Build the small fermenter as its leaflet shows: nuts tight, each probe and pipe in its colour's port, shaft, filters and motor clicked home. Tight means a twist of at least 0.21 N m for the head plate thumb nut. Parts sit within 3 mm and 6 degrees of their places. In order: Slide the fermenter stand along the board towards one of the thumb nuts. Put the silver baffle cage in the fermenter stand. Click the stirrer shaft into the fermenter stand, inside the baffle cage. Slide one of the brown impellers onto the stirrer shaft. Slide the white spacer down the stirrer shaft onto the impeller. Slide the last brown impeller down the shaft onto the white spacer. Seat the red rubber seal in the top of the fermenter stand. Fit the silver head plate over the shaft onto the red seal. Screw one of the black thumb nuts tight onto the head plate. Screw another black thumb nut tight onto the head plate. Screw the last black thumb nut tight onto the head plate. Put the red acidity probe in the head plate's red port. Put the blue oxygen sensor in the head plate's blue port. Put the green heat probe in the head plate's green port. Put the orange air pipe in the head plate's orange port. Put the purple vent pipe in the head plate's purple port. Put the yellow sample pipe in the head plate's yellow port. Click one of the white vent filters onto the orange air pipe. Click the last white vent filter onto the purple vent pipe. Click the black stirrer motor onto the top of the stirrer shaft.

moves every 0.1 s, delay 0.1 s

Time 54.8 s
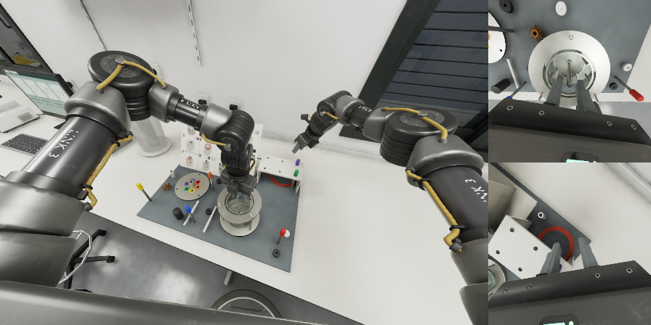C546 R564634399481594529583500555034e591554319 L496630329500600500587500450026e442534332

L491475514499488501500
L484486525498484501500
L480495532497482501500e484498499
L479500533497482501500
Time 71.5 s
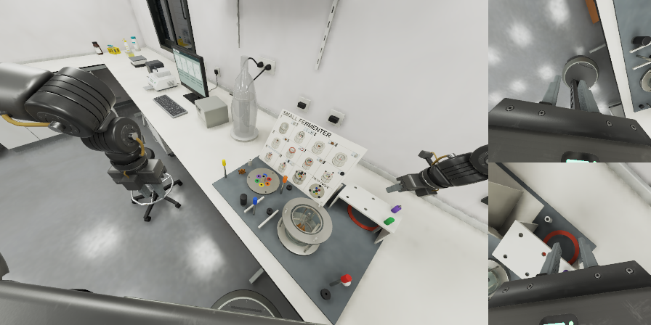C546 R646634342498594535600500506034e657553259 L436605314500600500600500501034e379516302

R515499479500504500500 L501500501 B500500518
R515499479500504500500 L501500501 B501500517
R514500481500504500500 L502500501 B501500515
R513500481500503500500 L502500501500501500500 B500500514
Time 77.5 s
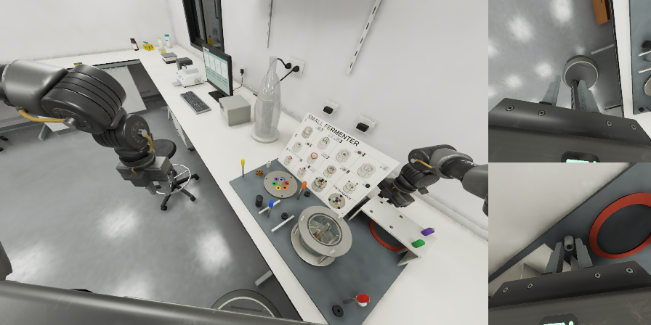C546 R646665342486599498516500401017e637568291 L439605316500600500600500497034e383515305

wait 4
R500499500
R501493500
R502484499
R502475499
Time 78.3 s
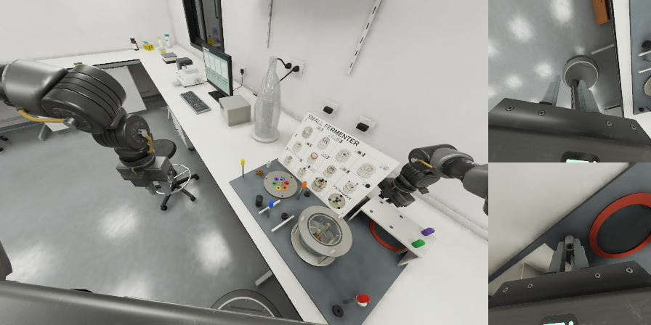C546 R647664341486599498516500401016e637568290 L439605316500600500600500497034e383515305

R503468500
R504465500
R505464500
R505469501
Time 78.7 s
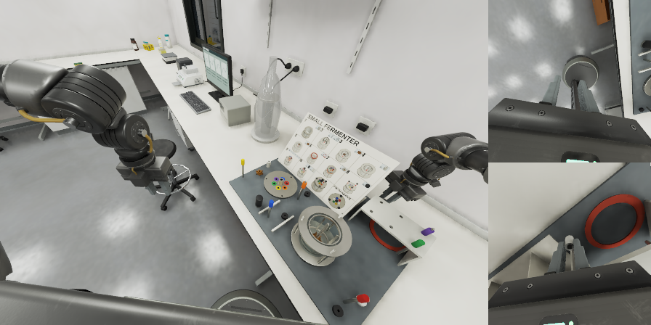C546 R648651342487599498516500401016e640560288 L439605316500600500600500497034e383515305

R504476501e501482502
R502487501e499487502
hold
R500500500
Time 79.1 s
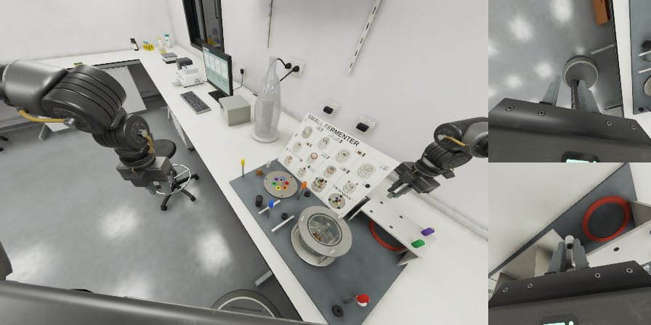C546 R650641342486599498516500401016e640553288 L439605316500600500600500497034e383515305

hold
R500498500
R500490498501500499500
R501479497501500497500
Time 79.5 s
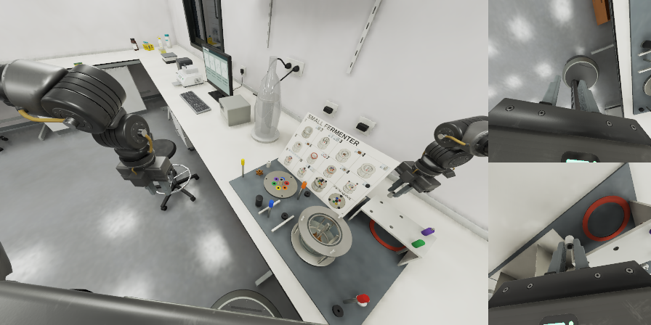C546 R650640342487599498516500401016e640553288 L439605316500600500600500497034e383515305

R502465495501500496500e507474488
R502456493500499495500e505466488
R502451493500500494500e503463487
R502453494500500494500e500465489
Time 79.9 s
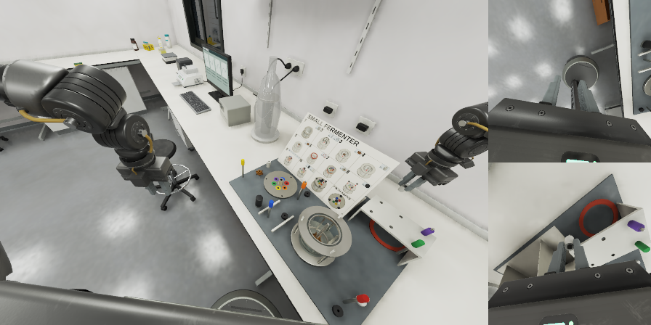C546 R651625340493600499516501401016e644543283 L439605316500600499600500497034e383515305

R503462495500500495500e499472490
R503474496500500496500e498480495
R502487498
hold
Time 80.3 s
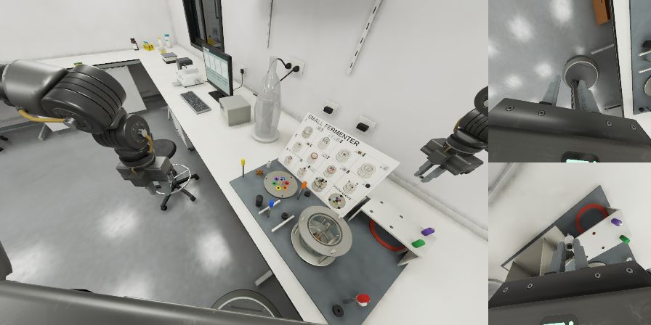C546 R652610338500600500516500401016e644531279 L439605316500600499600500497034e383515305

hold
hold
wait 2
R499500500
R499500500
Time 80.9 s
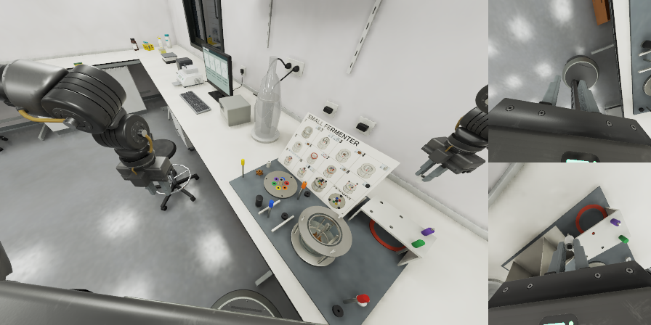C546 R652610338500600500516500401016e644530279 L439605316500600500600500497034e383515305

hold
hold
B500500498
B500500489
B500500476
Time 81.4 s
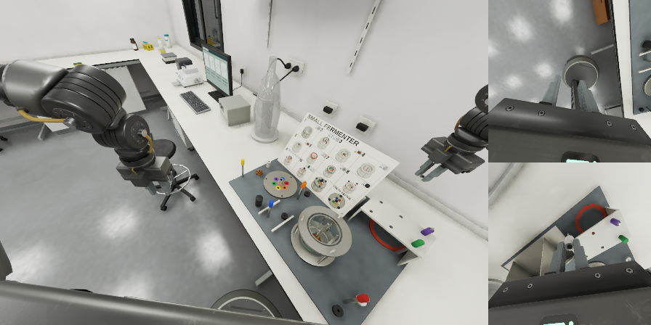C546 R652610338500600500516500401016e644530279 L439605316500600500600500497034e383515305

R502500499 B500500463
R503501498 L503499500 B500500452
B500500442
B500500434
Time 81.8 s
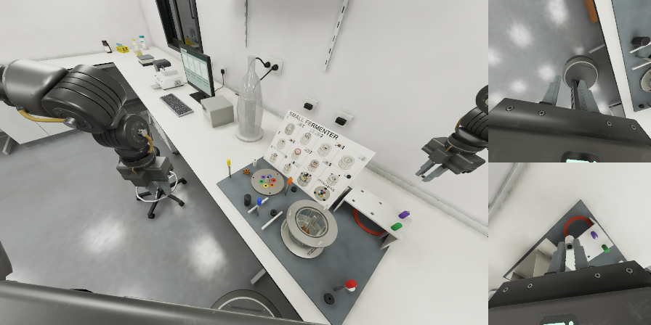C546 R652610338500600500516500401016e642530282 L439605317500600500600500497034e381515302

R501499499 L501500500 B500500430
B500500426
B500500423
R500500499 B500500424
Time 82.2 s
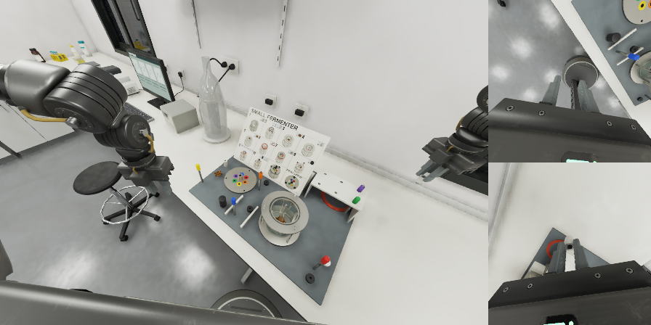C546 R652610338500600500516500401016e642530282 L440605317500600499600500497034e381515302

B500500426
B500500430
B500500437
B500500445
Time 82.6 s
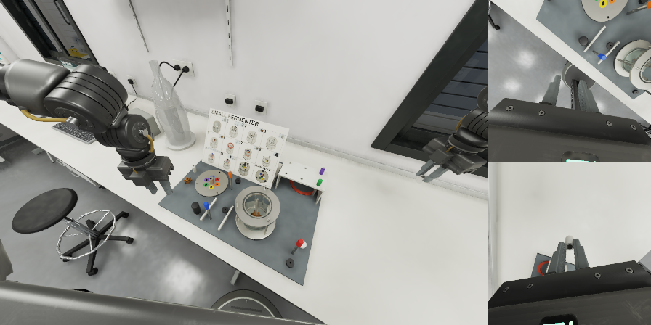C546 R652610337500600500516500401016e642530282 L439605317500600499600500497034e381515303

L498500499 B500500456
R498499501 B500500468
B500500480
L498500500 B500500491
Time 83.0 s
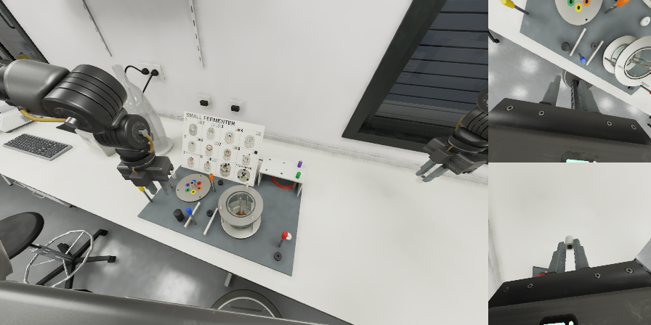C546 R652610338500600500516500401016e643530280 L439605317500600499600500497034e382515305

R498500501
hold
hold
hold
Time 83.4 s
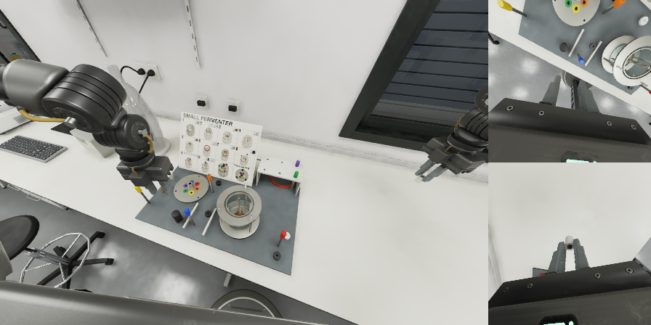C546 R652610338500600500516500401016e644530279 L439605316500600499600500497034e383515305

hold
R489500499500498500500 L496506505
R476500498500496501500 L491514512
R460501498500494501500e499492498 L484523521
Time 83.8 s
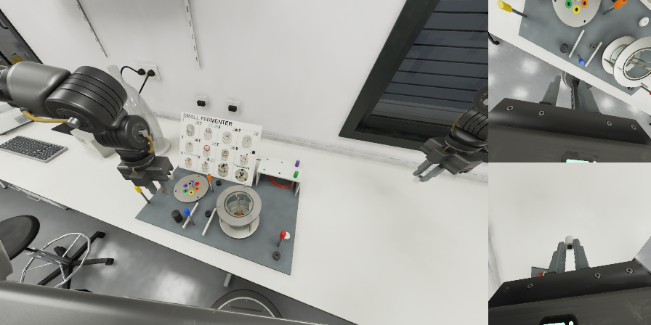C546 R648610338500600500518500402016e643530279 L438606318500600499600500497034e382516306

R447503498500492501500e496491502 L479530527
R443503497499491502500e495495505 L476534530
R443504496499491502500e494498508 L475536530
R443506497499491502500e491499512 L476536532
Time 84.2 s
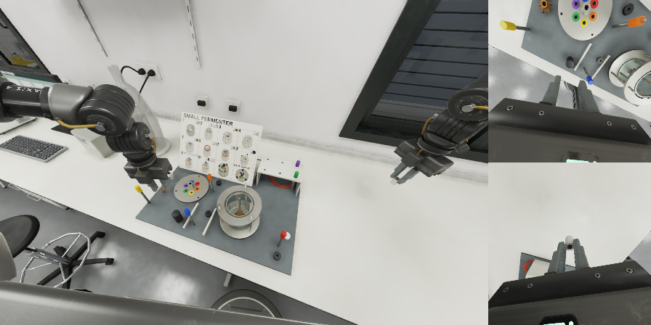C546 R628611336499600499529500404016e643528279 L430620329500600499600500497034e379526307

R443507497499491503500e488499516 L477534532
R442505498499491503500 L477534533
R443503498499491502500 L477534533
R443502497499491502500 L476535532e500528506
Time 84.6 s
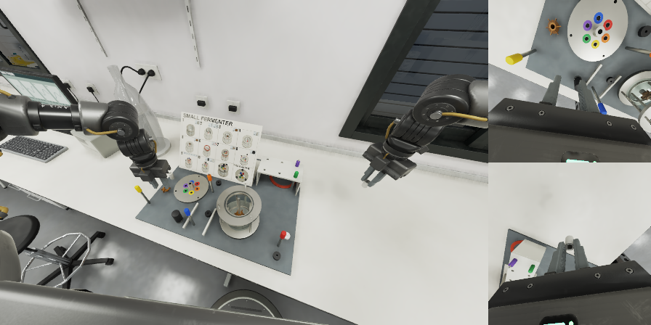C546 R603614335496600498542500409016e637527285 L419634343500600499600500497034e377536309

R443501497500491502500 L476535532
R443503496499491502500 L478535531
R444504496499491502500e469497526 L481532529
R443504496499491502500 L485526524
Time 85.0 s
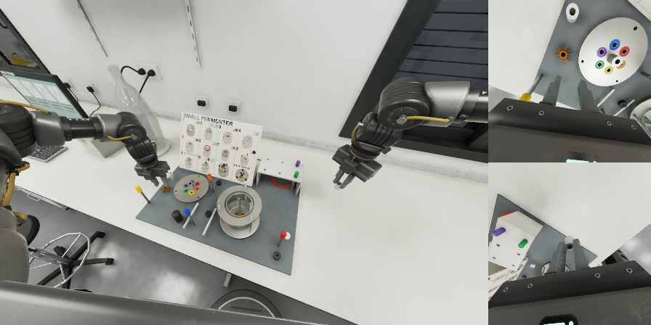C546 R579615333495600496553500415016e628526295 L409649356500600499600500497034e379547313

R441503497499491502500 L490518517502500500500
R442503497499491502500 L495508508
R442503497499490502500 L499502503
R445504497499491501500e458500521
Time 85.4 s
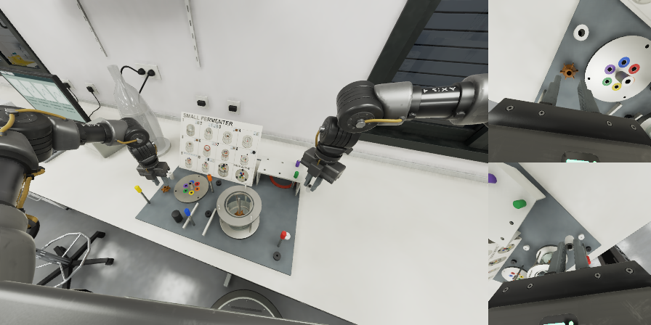C546 R554617331493600494565500424016e612526306 L405656361500600500600500497034e382553315

R447505496499491501500
R446504496499491501500
R444502496499491502500 L500500500
R444502496499491502500
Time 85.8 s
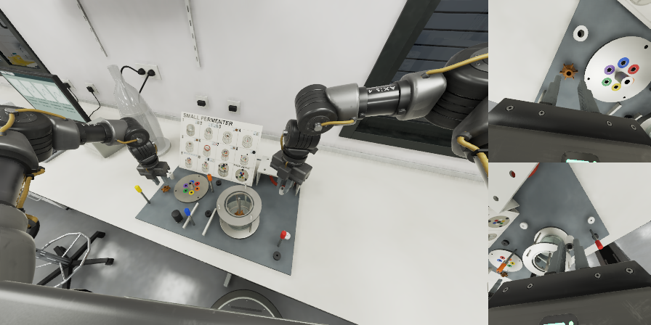C546 R531618329493599491574499433016e592527315 L405656362500600500600500497034e382552316

R444503495499491501500
R445504495500491501500e447502506
R447503496500492501500
R458502498499493501500
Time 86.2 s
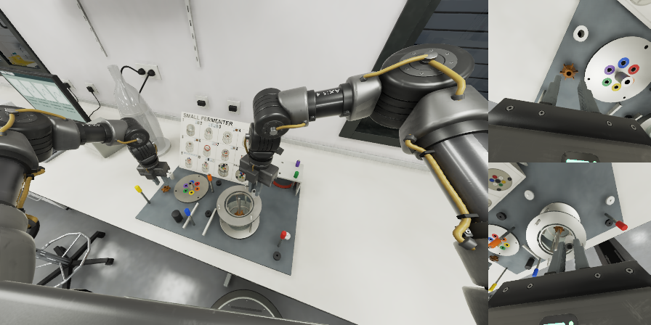C546 R507620327493599489583500444016e570529319 L405656362500600500600500497034e382553316

R471502499499495501500
R486501499
R497500499
hold
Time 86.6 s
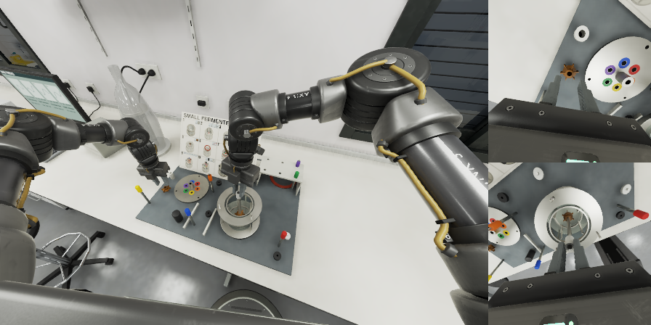C546 R496620326493599488586499449016e557530318 L406656362500600500600500497034e382553316

hold
R500500500
hold
hold
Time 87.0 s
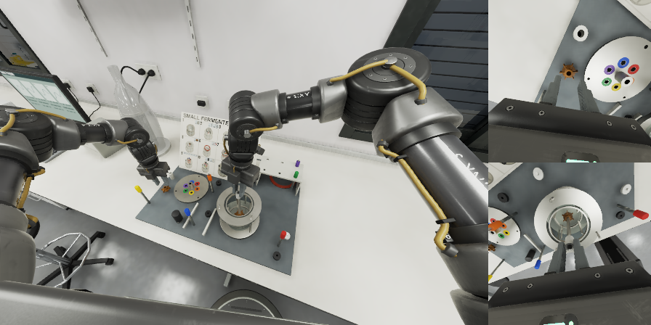C546 R496620327493599488586500449016e557530319 L405656362500600500600500497034e382553316

hold
hold
hold
R501500500 L501500500
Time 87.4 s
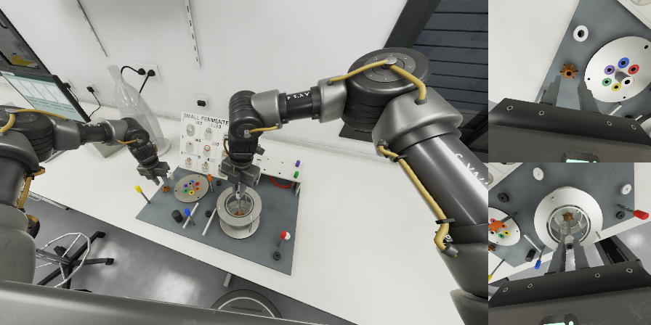C546 R496620327493599488586500449016e557530319 L405656362500600500600500497034e382553316

R502500500
L501499500
L501499500
hold
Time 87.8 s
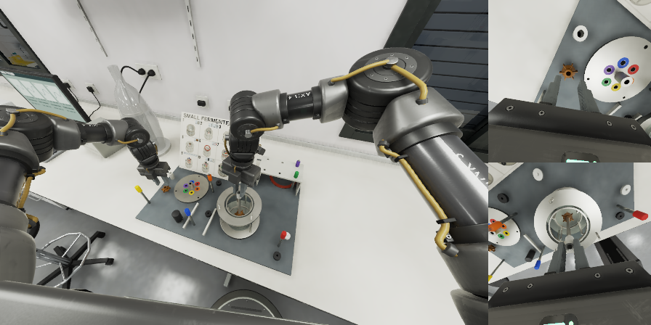C546 R497621327493599488586500449016e558530319 L406656362500600500600500497034e382553316

hold
R499503499 L500500500
R499506499
R500507500
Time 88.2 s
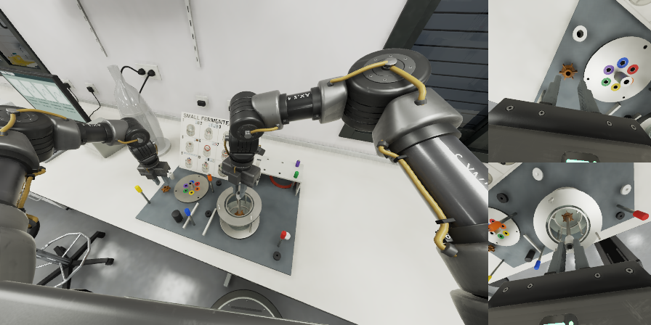C546 R496621326493599488586500449016e557531319 L406656362500600500600500497034e382553316

R501506500
R501506499
R501506499
hold
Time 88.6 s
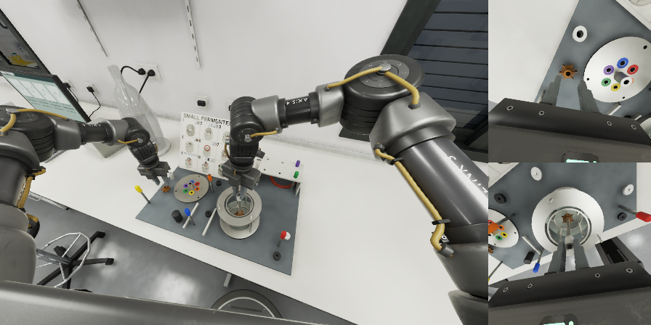C546 R496624326493599488586500449016e557533319 L406656362500600500600500497034e382553316

hold
hold
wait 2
R500511499
R500523499
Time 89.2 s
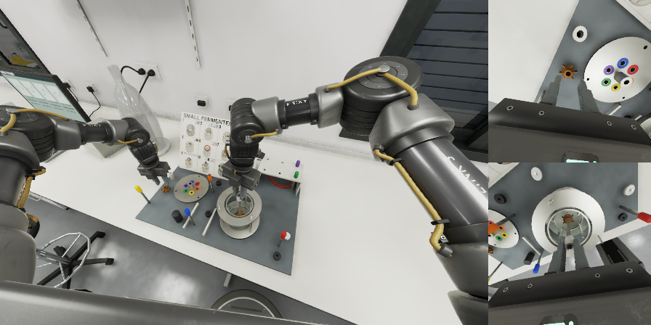C546 R496625326493599488586500449016e557533319 L406656362500600500600500497034e382553316

R501532500
R501536500
R501536499
R501533499501500500500e494522501
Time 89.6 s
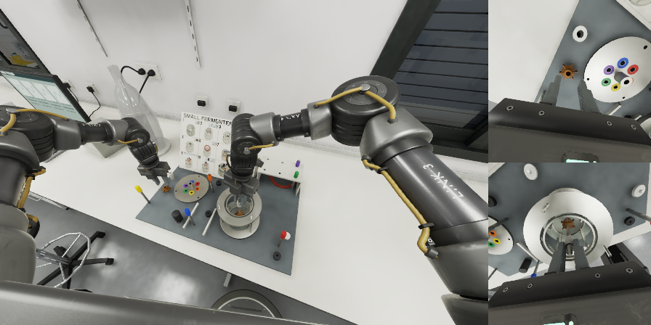C546 R496637326493599487586500449016e556542321 L406656362500600500600500497034e382553316

R501525499e497514501
R502516499500500500515
R501507499500500500512
hold
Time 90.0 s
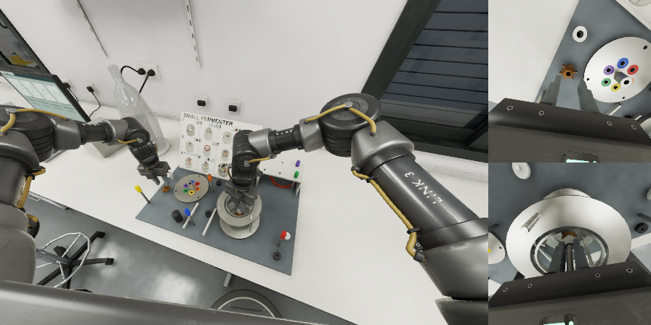C546 R497648326492599488586500449016e555549321 L406656362500600500600500497034e382553316

hold
hold
R500500500
hold
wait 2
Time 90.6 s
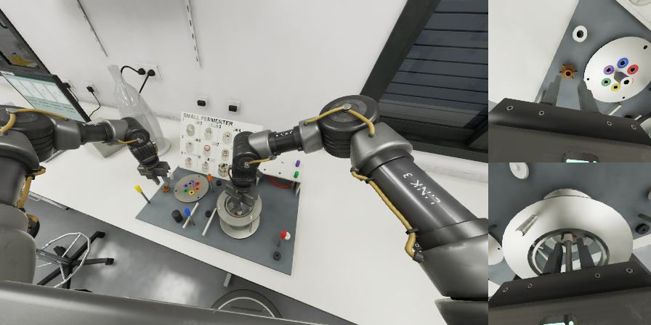C546 R497649326493599488586500449028e555550321 L406656362500600500600500497034e382553316

R500489500 L499500501
R500477500 L497501503
R499468500
R499463499
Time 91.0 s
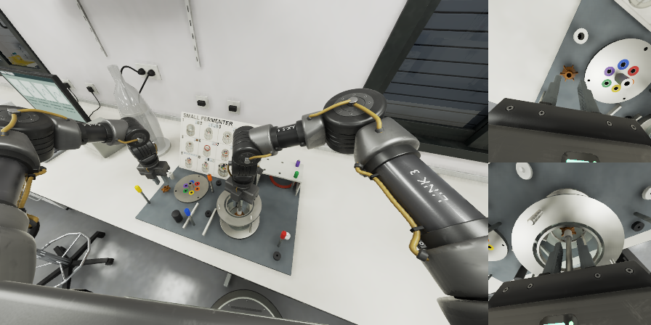C546 R497642326492599488586501449028e555547321 L405656363500600500600500497034e382553316

R500459499
R503459501
R512462512501500499500
R523468524502500498505
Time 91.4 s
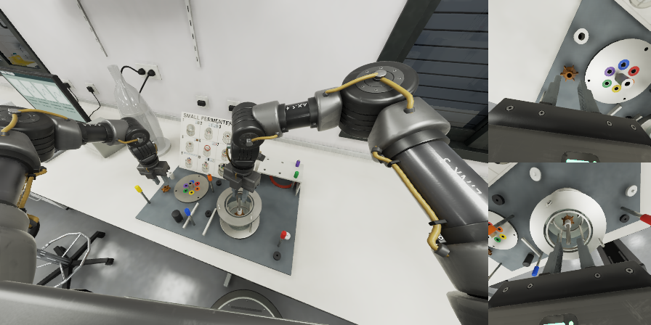C546 R497625327492599489586501449028e558535320 L405656363500600500600500497034e383553316

R530475532503500498500
R534481536503500498500e514481495
R535489538503500498497
R536494538503500498500
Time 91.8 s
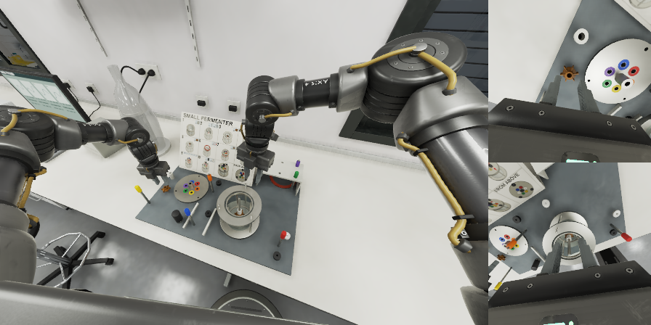C546 R510615341495600493586500449033e564526318 L405656363500600500600500497034e382553316

R536497537503500498500
R537498538503500498500
R536500538503500498500
R533501535503500498500
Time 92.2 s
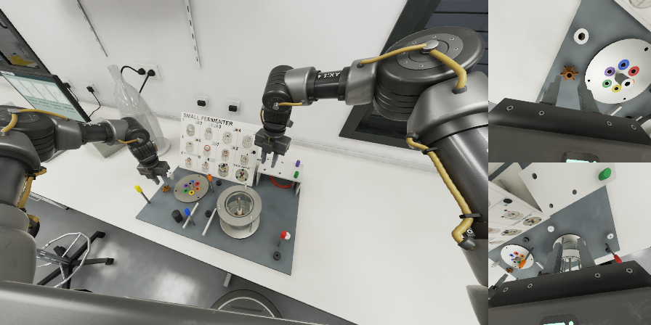C546 R525614358498600497586500449030e569524317 L405656363500600500600500497034e383553316

R526501527503500498500
R518500519
R509500510501500499500
hold
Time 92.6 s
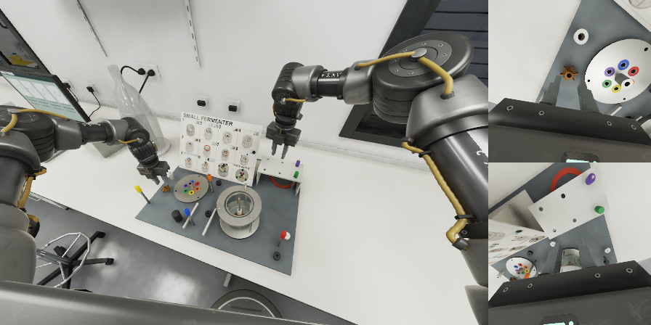C546 R535614368500600500586500449030e569526318 L405656363500600500600500497034e382553316

hold
hold
hold
L500511500
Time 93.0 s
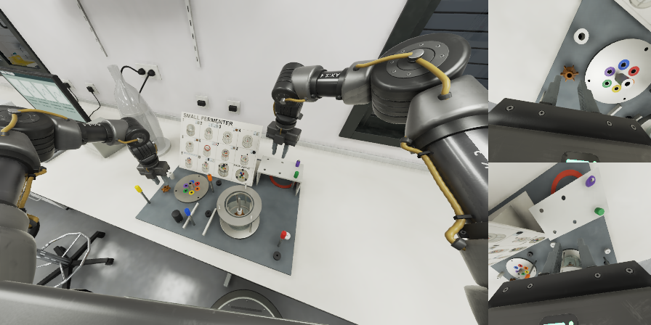C546 R535614369500600500586500449030e568526318 L405656363500600500600500497034e383553316

L500521500
L499523500
L500517500
L500510500
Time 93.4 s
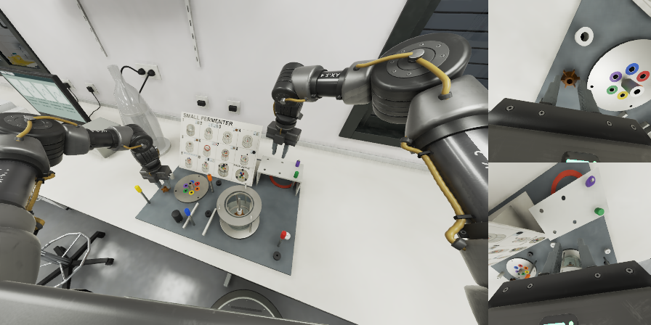C546 R535614369500600500586500449030e568526318 L405664363500600500600500497034e384557317

hold
L500501499500500500466
hold
L500501500
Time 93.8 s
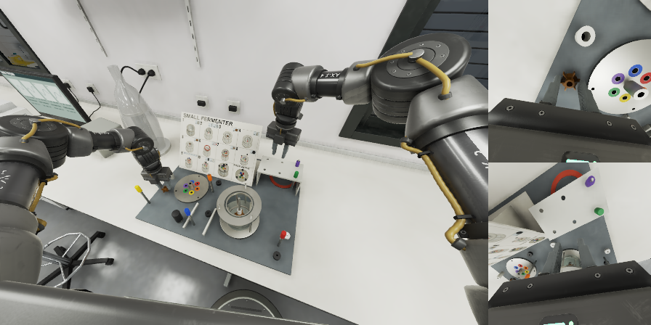C546 R535614369500600500586500449030e568526318 L405665363500600500600500497034e384559317

hold
hold
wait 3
L500499500
L500490500
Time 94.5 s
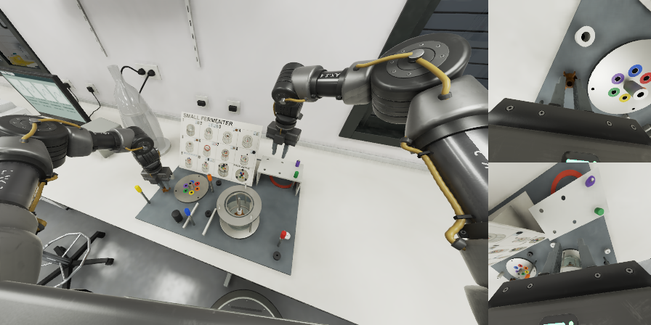C546 R535614369500600500586500449030e568526318 L405665363500600500600500497016e384559317

L500478500
L500470500
L500471499
L500481500
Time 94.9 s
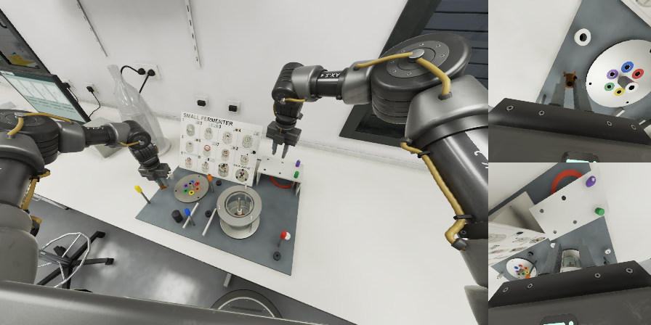C546 R535614369500600500586500449030e568526318 L405659363500600500600500497016e383554316

hold
hold
L500501500
hold
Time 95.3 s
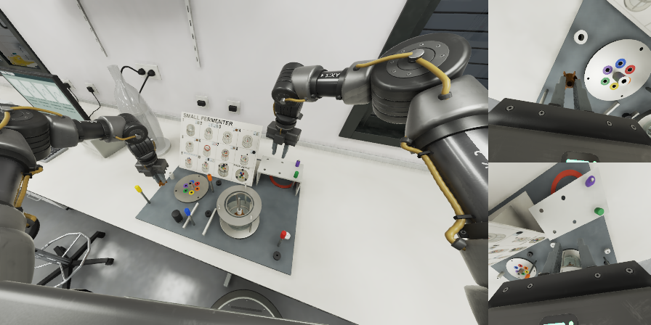C546 R535614369500600500586500449030e568526318 L405653363500600500600500497016e382551315

hold
L509493496500502500500
L520486492500503500500
L533478487500504500500e506483503
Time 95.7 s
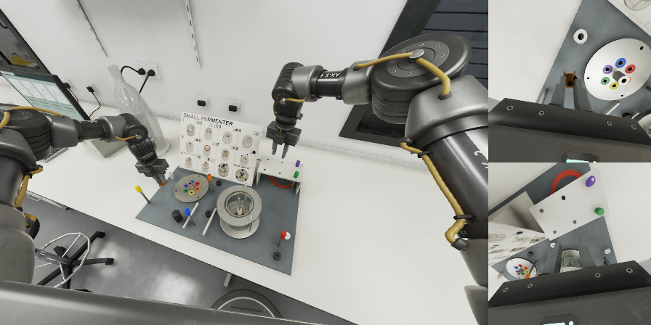C546 R535614369500600500586500449030e568526318 L406652362500600500600500496016e382551315

L542473483499506500500
L547469480499507500500
L547469480500506500500
L546470481500506500500
